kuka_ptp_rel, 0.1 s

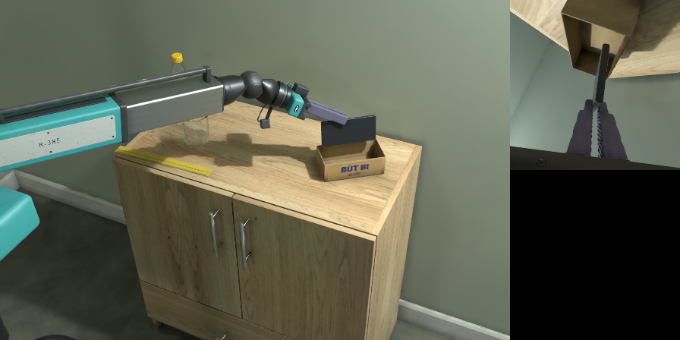R joints 30 81 237 -50 -34 47, 817 -558 948, 45 -77 -46, 79 58 -20, 8. Torso joints 653. Camera -553 -1040 1943, 68 38 -63, 45 -89 -4

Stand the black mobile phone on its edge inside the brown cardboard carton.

PTP_REL {A1 -0.09, A2 -1.09, A3 2.1, A4 -1.77, A5 0.56, A6 1.83}
GRIP(0.3)
